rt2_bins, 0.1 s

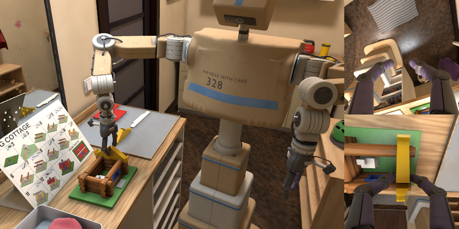R 332 -414 127, -3 -1 -100, -98 -20 3, 24, tips 0 -20 145, 0 21 146. L 372 289 267, 0 0 -100, 97 -25 0, 29, tips 0 23 146, 0 -22 147. Base. Camera 1085 265 841, -78 -40 -48, -47 88 3

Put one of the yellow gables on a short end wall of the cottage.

0 128 128 130 128 128 128 199 128 128 128 128 128 128 128 128 128 128 128 128 197 128 128 128 128 128 128 128 128 128
